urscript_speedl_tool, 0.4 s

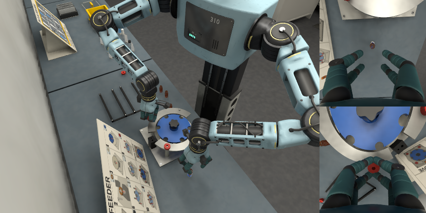R -57 791 617, 0 100 0, -34 0 -94, 0, tips 19 -4 130, 19 7 131, -19 6 129, -19 -5 130. L 115 787 384, 0 100 1, 91 -1 41, 40, tips 19 28 131, 19 -29 131, -19 -28 131, -19 28 131. Base. Camera 1753, -1 76 65, 100 2 0

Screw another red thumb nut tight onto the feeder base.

speedl(in_tool([0.000, 0.001, 0.012, 0.00, 0.00, -0.02]), a=5) # right
rq_move(255) # right
set_thumb([0.000, 0.000, 0.000]) # right
set_index([0.000, 0.000, 0.000]) # right
set_middle([0.000, 0.000, 0.000]) # right
set_ring([0.000, 0.000, 0.000]) # right
speedl(in_tool([0.000, -0.003, 0.003, 0.01, 0.00, -0.05]), a=5) # left
rq_move(163) # left
set_thumb([0.000, 0.000, 0.000]) # left
set_index([0.000, 0.000, 0.000]) # left
set_middle([0.000, 0.000, 0.000]) # left
set_ring([0.000, 0.000, 0.000]) # left
set_base([0.000, 0.000, 0.000])
